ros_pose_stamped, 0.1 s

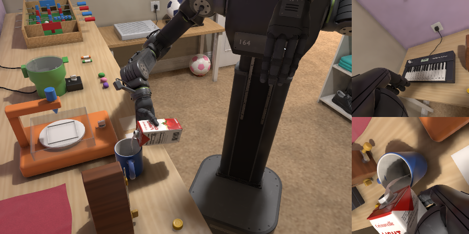R 426 -239 126, 56 82 -5, 15 -16 -98, 49, tips 13 10 105, 17 71 105, 3 72 105, -11 72 102, -23 72 92. L 473 34 413, 0 0 -100, -100 0 0, 81, tips 13 10 103, 18 -89 104, 3 -90 105, -11 -90 102, -24 -88 86. Camera 971 45 644, -74 -29 -60, -38 93 1
right_pose: {position: {x: 0.4263, y: -0.2389, z: 0.1261}, orientation: {x: -0.710, y: 0.138, z: -0.274, w: 0.634}}
right_gripper: {position: 0.0493}
right_thumb: {thumb_x: 0.0126, thumb_y: 0.0096, thumb_z: 0.1046}
right_index: {index_x: 0.0171, index_y: 0.0714, index_z: 0.1052}
right_middle: {middle_x: 0.0035, middle_y: 0.0716, middle_z: 0.1053}
right_ring: {ring_x: -0.0108, ring_y: 0.0717, ring_z: 0.1025}
right_little: {little_x: -0.0229, little_y: 0.0715, little_z: 0.0919}
left_pose: {position: {x: 0.4730, y: 0.0337, z: 0.4126}, orientation: {x: 0.707, y: -0.707, z: -0.001, w: 0.000}}
left_gripper: {position: 0.0806}
left_thumb: {thumb_x: 0.0127, thumb_y: 0.0103, thumb_z: 0.1033}
left_index: {index_x: 0.0177, index_y: -0.0890, index_z: 0.1043}
left_middle: {middle_x: 0.0033, middle_y: -0.0895, middle_z: 0.1053}
left_ring: {ring_x: -0.0105, ring_y: -0.0901, ring_z: 0.1021}
left_little: {little_x: -0.0236, little_y: -0.0879, little_z: 0.0858}

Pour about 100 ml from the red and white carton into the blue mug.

right_pose: {position: {x: 0.4274, y: -0.2401, z: 0.1275}, orientation: {x: -0.701, y: 0.157, z: -0.256, w: 0.647}}
right_gripper: {position: 0.0347}
right_thumb: {thumb_x: 0.0155, thumb_y: 0.0435, thumb_z: 0.0956}
right_index: {index_x: 0.0167, index_y: 0.0504, index_z: 0.1022}
right_middle: {middle_x: 0.0040, middle_y: 0.0586, middle_z: 0.1032}
right_ring: {ring_x: -0.0105, ring_y: 0.0678, ring_z: 0.1022}
right_little: {little_x: -0.0229, little_y: 0.0714, little_z: 0.0920}
left_pose: {position: {x: 0.4730, y: 0.0338, z: 0.4126}, orientation: {x: 0.707, y: -0.707, z: -0.001, w: 0.000}}
